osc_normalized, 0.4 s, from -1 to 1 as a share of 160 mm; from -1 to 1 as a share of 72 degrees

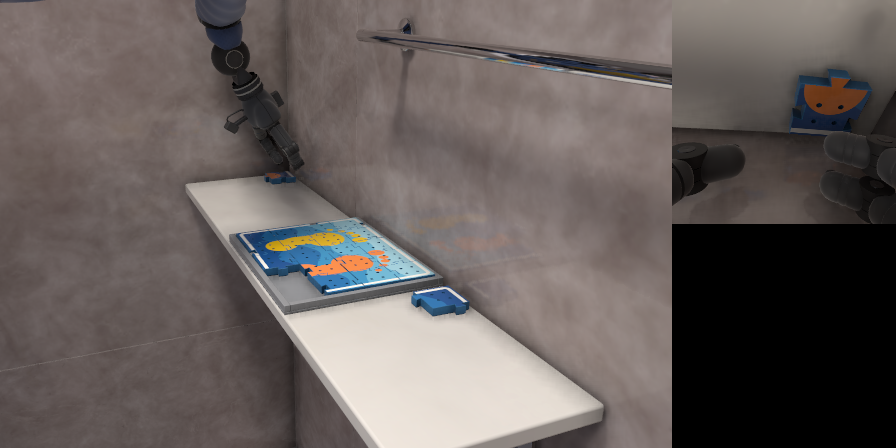R 846 289 50, 48 6 -88, -3 100 5, 53, tips 0 -39 163, 15 37 164, -15 37 163. Base. Camera 394 -1073 403, 36 87 -33, 92 -38 0

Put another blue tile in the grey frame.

[0.001, -0.001, -0.009, 0.000, 0.000, 0.000, 0.30, 0.000, 0.000, 0.000, 0.000, 0.000, 0.000, 0.000, 0.000, 0.000, 0.000, 0.000, 0.000]
